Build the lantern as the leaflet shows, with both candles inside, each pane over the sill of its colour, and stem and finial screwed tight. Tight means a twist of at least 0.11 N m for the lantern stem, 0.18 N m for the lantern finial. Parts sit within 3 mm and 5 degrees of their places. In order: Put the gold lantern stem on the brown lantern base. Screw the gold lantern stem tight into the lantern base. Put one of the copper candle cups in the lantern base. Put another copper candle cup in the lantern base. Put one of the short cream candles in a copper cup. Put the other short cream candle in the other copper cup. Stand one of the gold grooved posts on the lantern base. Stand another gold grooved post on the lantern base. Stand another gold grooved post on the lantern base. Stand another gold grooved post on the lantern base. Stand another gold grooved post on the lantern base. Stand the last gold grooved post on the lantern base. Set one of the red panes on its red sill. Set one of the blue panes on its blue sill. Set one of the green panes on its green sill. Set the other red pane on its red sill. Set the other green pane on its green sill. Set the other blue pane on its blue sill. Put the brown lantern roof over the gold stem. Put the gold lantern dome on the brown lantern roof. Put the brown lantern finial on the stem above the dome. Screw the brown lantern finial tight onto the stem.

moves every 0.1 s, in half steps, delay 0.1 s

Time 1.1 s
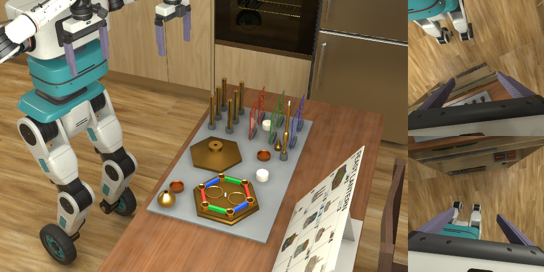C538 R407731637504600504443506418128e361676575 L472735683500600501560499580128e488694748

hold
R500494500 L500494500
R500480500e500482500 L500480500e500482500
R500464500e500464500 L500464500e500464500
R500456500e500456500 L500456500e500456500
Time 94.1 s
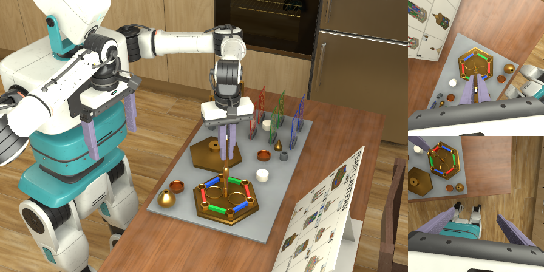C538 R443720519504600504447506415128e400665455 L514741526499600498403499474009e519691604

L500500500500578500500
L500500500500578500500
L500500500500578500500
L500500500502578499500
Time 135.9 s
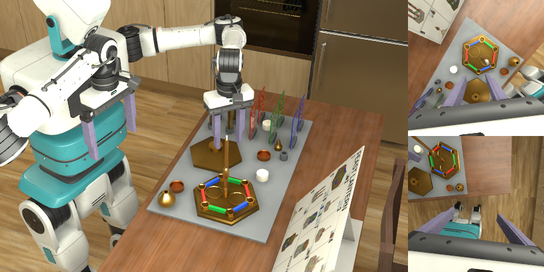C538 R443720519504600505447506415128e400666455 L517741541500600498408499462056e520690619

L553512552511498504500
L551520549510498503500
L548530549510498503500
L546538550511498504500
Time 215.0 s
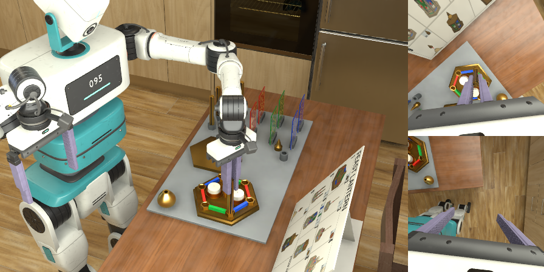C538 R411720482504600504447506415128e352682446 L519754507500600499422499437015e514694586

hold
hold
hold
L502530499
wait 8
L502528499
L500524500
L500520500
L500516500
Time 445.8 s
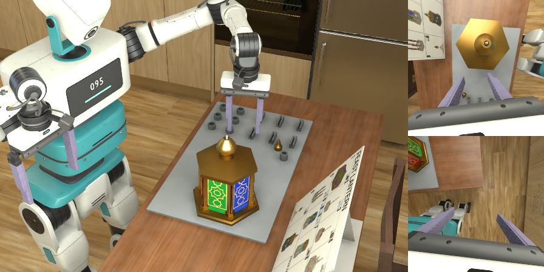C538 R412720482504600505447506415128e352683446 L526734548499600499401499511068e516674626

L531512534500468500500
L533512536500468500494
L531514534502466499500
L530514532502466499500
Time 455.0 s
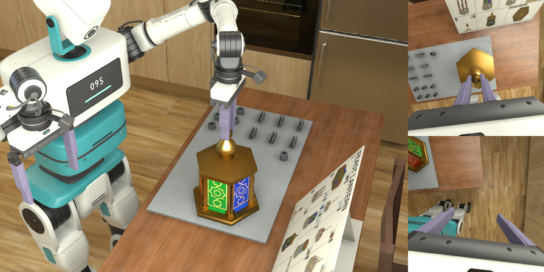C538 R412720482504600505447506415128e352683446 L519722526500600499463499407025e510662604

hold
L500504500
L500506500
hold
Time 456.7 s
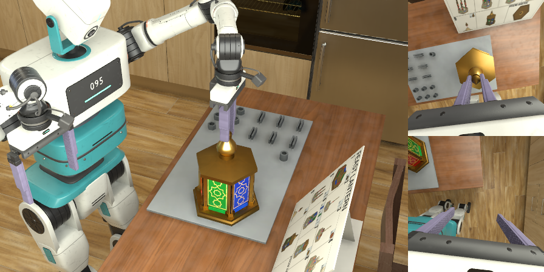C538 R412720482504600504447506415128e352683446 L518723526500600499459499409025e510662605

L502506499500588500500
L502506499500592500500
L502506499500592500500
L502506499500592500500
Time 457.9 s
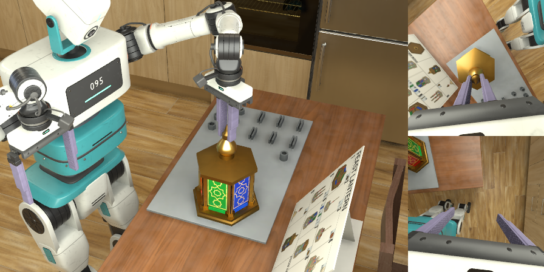C538 R412720482504600504447506415128e352683446 L511723529499600500438499578025e515673603

L500506500500594500500
L500506500500592500500
L500506500500592500500
L502506499501592502500
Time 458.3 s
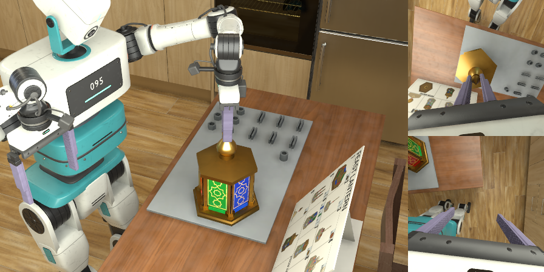C538 R412720482504600504447506415128e352683446 L511723533499600501503499600025e516676603

L502504499501592502500
L500506500500590500500
L500506500500562500500
L500506500500526500500
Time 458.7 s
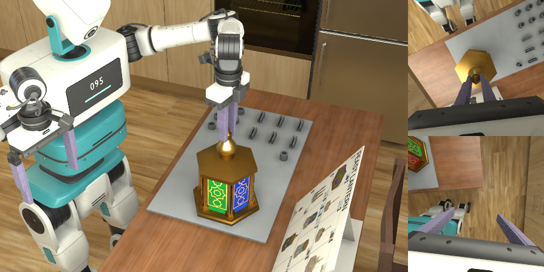C538 R412720482504600504447506415128e352683446 L514723535500600502563499577025e516678602

hold
hold
L500504500e498494501
L500502500
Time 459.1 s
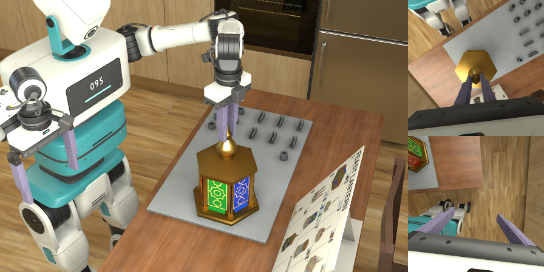C538 R412720482504600504447506415128e352683446 L514723535500600502568499574025e516678602

Le498486504
hold
hold
hold
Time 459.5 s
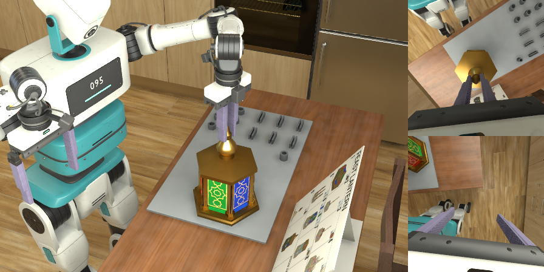C538 R412720482504600504447506415128e352683446 L514723535500600502568499574025e516676602

hold
hold
hold
L500500500500500500506
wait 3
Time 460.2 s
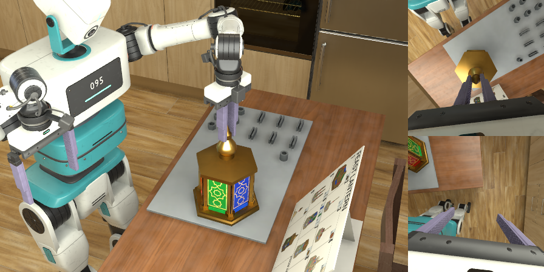C538 R412720482504600504447506415128e352683446 L514723535500600502568499574025e516676602

hold
hold
hold
hold
L500502500
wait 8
L500500500500500500514
hold
hold
hold
hold
hold
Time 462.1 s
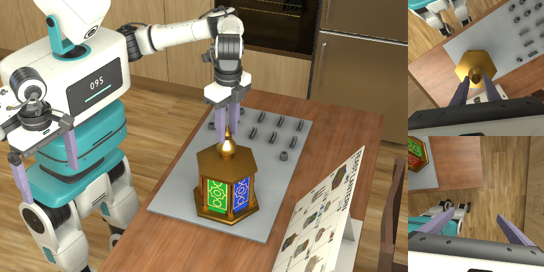C538 R412720482504600504447506415128e352683446 L514723535500600502568499574039e516676602

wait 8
L500500500500486500500
L500500500500462500500
L500500500500444500500
L500500500500440500500
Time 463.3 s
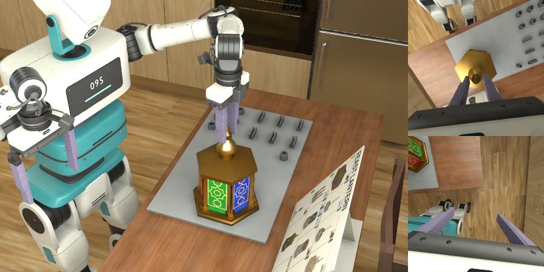C538 R412720482504600504447506415128e352683446 L513723534500600502552499585039e516676603

L500500500500440500500
L500500500500440500500
L500500500500440500500
L500500500500440500500
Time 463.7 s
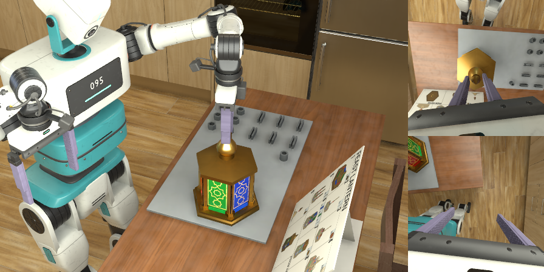C538 R412720482504600504447506415128e352683446 L512723533499600502509499600039e515675603

L500500500500440500500
L500500500500440500500
L500500500500438500500
L500500500500438500500
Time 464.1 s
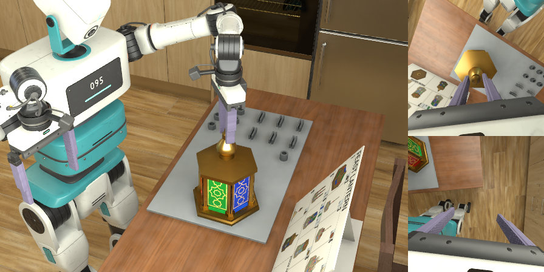C538 R412720482504600504447506415128e352683446 L511723531499600501463498593039e515674603

L500500500500440500500
L500500500500440500500
L500500500500440500500
L500500500500440500500
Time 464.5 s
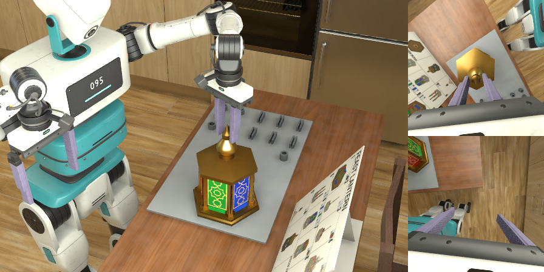C538 R412720482504600504447506415128e352683446 L511723529498600501425498566039e515672603

L500500500500440500500
L500500500500440500500
L500500500500440500500
L499500498500440500500
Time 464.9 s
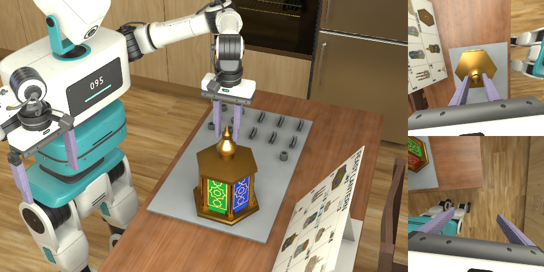C538 R412720482504600504447506415128e352683446 L512723527498600500405498531039e514671603

L499500498500440500500
L500500500500440500500
L500500500502440499500
L500500500502440499500
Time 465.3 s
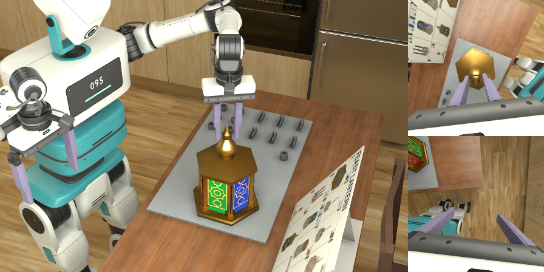C538 R412720482504600504447506415128e352683446 L514723526498600499402498480039e514670604

L500500500499440498500
L501500502499440498500
L501500502500440500500
L500500500500452500500
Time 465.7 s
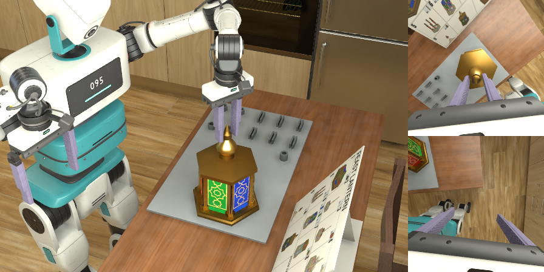C538 R412720482504600504447506415128e352683446 L516723526500600499422499438039e513668604

L500500500500478500500
hold
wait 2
L499500498500500500500
hold
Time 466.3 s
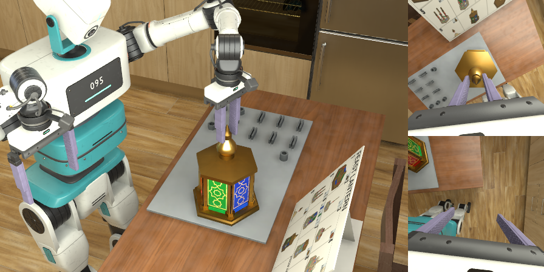C538 R412720482504600504447506415128e352683446 L517723526500600499432499427039e513668604

hold
hold
L498500501500500500497
hold
hold
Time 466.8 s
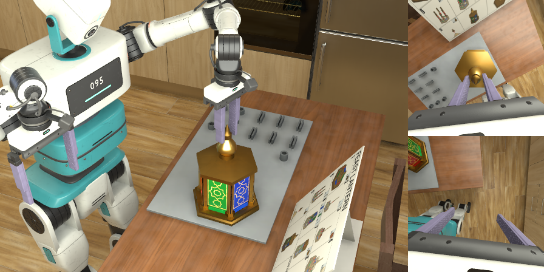C538 R412720482504600504447506415128e352683446 L517723526500600499432499426039e513668604

hold
hold
L503500500500500500497
hold
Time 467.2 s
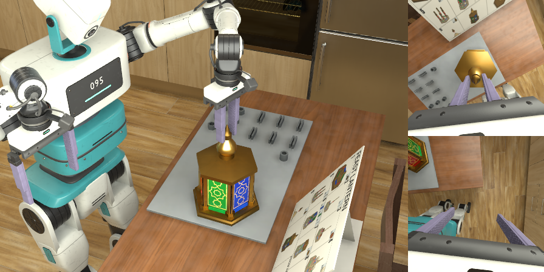C538 R412720482504600504447506415128e352683446 L517723526500600499432499426033e513668604

L500500500500500500497
hold
L500500500500500500497
L500500500
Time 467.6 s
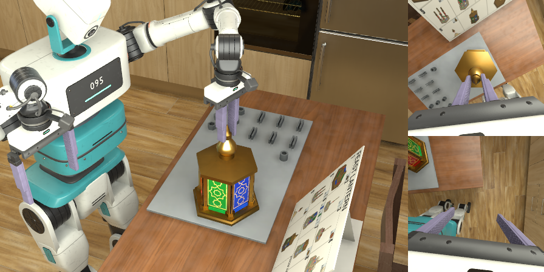C538 R412720482504600504447506415128e352683446 L517723526500600499432499426027e513668604

L500500500500500500497
hold
L500500500500500500497
hold
hold
L500500500500500500497
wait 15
L500500500500508500500
L500500500500520500500
L500500500500528500500
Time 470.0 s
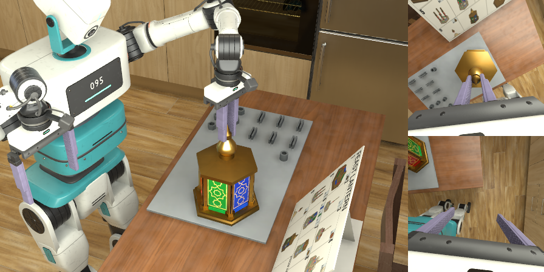C538 R412720482504600504447506415128e352683446 L517723526500600499431499428025e513668604

L500500500500530500500
L500500500500530500500
L500500500500530500500
L500500500500530500500
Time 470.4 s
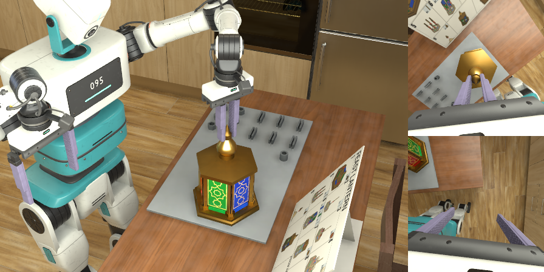C538 R412720482504600504447506415128e352683446 L516723525500600499416499445025e513669604

L500500500500530500500
L500500500500530500500
L500500500500530500500
L500500500500530500500
